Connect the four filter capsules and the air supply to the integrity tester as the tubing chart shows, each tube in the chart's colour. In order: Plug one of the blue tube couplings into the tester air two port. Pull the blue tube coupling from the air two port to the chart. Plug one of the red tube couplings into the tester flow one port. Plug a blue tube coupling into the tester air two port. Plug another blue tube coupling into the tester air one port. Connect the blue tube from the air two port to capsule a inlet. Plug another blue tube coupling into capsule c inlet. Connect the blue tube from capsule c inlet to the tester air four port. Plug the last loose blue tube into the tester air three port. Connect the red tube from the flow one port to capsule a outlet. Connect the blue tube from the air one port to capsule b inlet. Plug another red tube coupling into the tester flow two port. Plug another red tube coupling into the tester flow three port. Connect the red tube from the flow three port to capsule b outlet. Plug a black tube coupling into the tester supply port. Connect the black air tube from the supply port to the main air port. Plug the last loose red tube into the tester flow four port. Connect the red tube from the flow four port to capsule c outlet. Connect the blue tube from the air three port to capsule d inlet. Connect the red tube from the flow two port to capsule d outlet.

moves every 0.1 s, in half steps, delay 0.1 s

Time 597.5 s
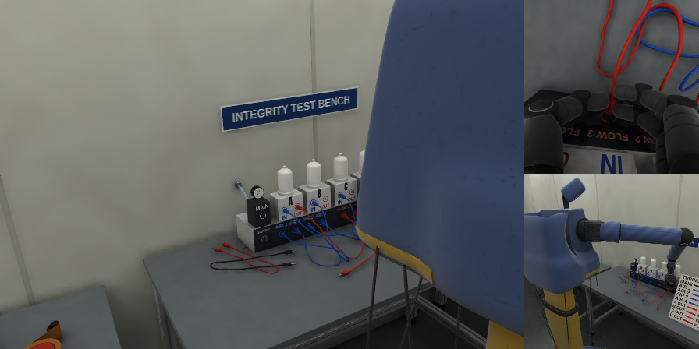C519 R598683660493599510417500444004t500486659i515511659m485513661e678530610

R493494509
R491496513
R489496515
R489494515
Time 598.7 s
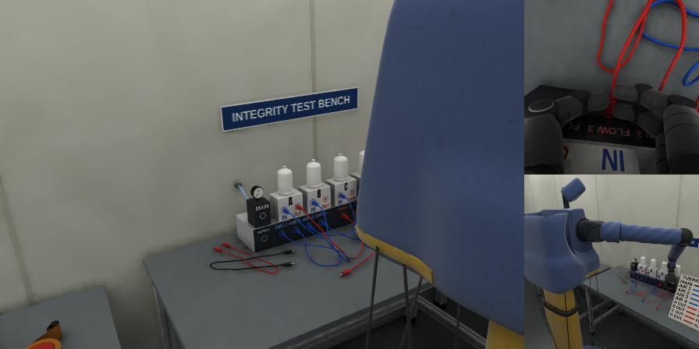C519 R597683662493599510417500444004t500486659i515511659m485513661e677530611

Rt500514491i500490495m500486493
Rm500487493
R500496496t500509494i500494497m500491495
Rt500500498i500502499m500500498
R500496498t500494500i500508500m500506499
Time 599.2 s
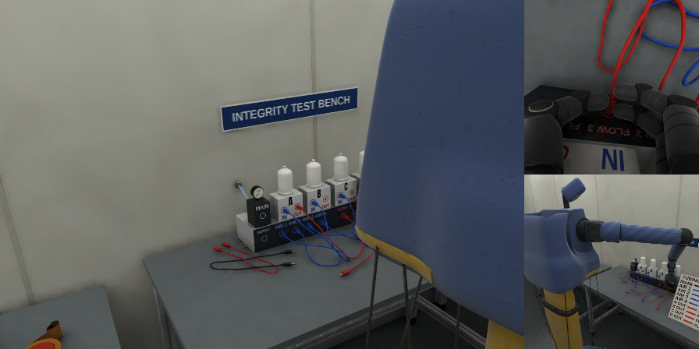C519 R597683662493599510417500444005t500485659i515512660m485513661e677530611

Rt500493500i500509500m500507499
Rt500493501i500508501m500507500
Rt500497500i500503500m500504500
Rm500501500
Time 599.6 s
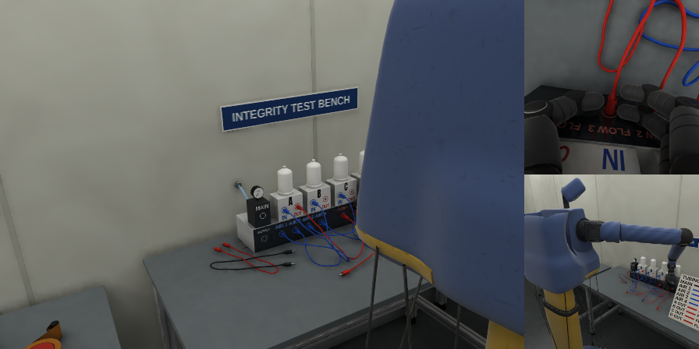C519 R597682662494599510417500444020t500478659i515521660m485520660e677530610

Rt500501500i500499500
R500492496t500498500i500502500m500502500
R503472488500498500500t500498500e506486499
R506450475500492500500e524472494
R510444441500472500500e545466486
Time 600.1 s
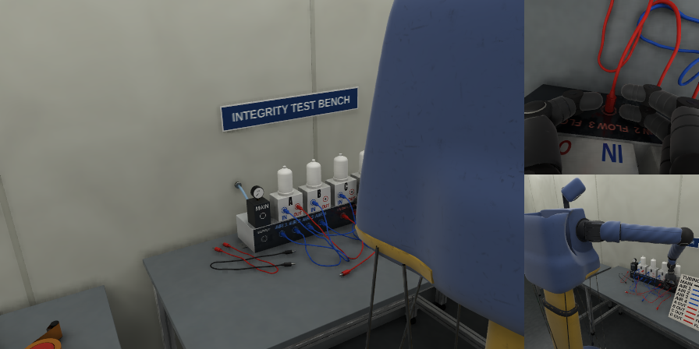C519 R597679661493599510418500443024t500476659i515522660m485522660e678529610

R513452406500450500500
R507470383500440500500
R492484374500440500500
R472494374500452500500e510500495
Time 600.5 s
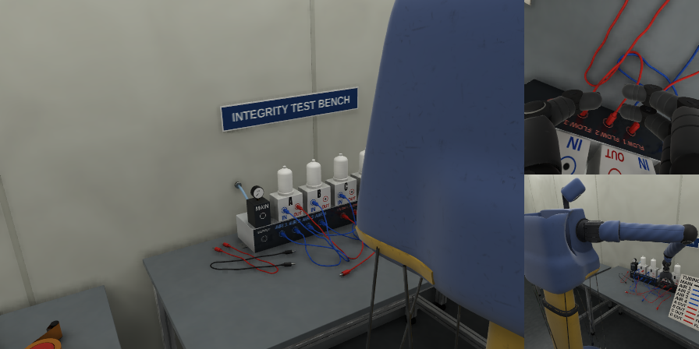C519 R599671641490599508442500419025t500476659i515522660m485523660e690522606

R456498378498464500500e490500505
R443500381498470500500e473506513
R439502383498472502500e465510515
R437502383498466502500e456512518
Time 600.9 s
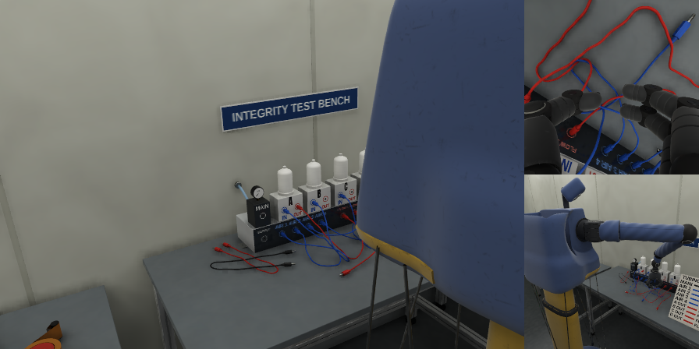C519 R589671616488599505466501406025t500476659i515523660m485523660e688522607

R437502387500460500500e446516521
R433504388500450500500e432516525
R431508388498440502500e422516523
R431510390498432502500e414518522
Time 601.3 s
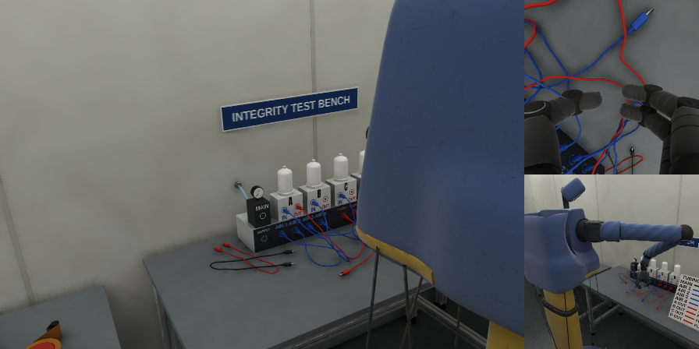C519 R576672593487599501497501400025t500476659i515523660m485523660e676525611

R432508394498430500500
R434508398498432500500e419542514
R441506411498440500500e432544508
R457506432500454502500e446530505
